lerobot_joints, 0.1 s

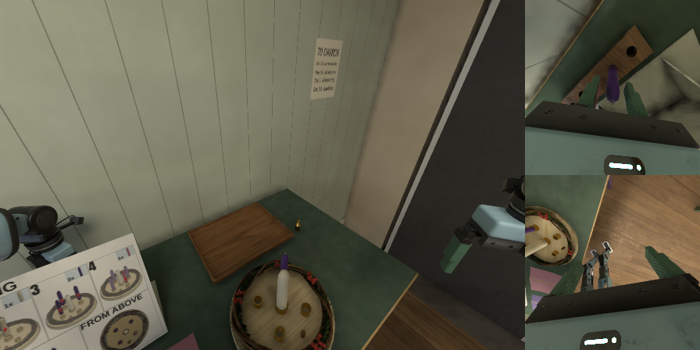R joints 118 80 -90 122 -77 104 -119, 327 -391 353, 0 0 -100, -30 -96 0, 110. L joints 98 60 -114 59 103 -69 -25, 485 576 124, 0 0 -100, -36 -93 0, 44. Torso joints 511. Base. Head 0 29. Camera 113 0 663, 88 0 -48, 0 -100 0
{"right_j1.pos": 117.8, "right_j2.pos": 80.3, "right_j3.pos": -89.8, "right_j4.pos": 122.3, "right_j5.pos": -77.1, "right_j6.pos": 103.8, "right_j7.pos": -119.2, "right_grip.pos": 100, "left_j1.pos": 98.1, "left_j2.pos": 60.3, "left_j3.pos": -113.7, "left_j4.pos": 58.9, "left_j5.pos": 102.6, "left_j6.pos": -69.0, "left_j7.pos": -24.7, "left_grip.pos": 40, "t1.pos": 510.8, "forward.pos": 0.0, "left.pos": 0.0, "turn_left.pos": 0.0, "pan.pos": 0.0, "tilt.pos": 28.7}

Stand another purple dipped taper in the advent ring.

{"right_j1.pos": 117.8, "right_j2.pos": 80.3, "right_j3.pos": -89.9, "right_j4.pos": 122.3, "right_j5.pos": -77.1, "right_j6.pos": 103.8, "right_j7.pos": -119.2, "right_grip.pos": 100, "left_j1.pos": 96.7, "left_j2.pos": 59.9, "left_j3.pos": -113.4, "left_j4.pos": 58.2, "left_j5.pos": 102.8, "left_j6.pos": -67.9, "left_j7.pos": -25.0, "left_grip.pos": 40, "t1.pos": 510.8, "forward.pos": -0.2, "left.pos": 0.1, "turn_left.pos": 0.0, "pan.pos": 0.0, "tilt.pos": 28.6}
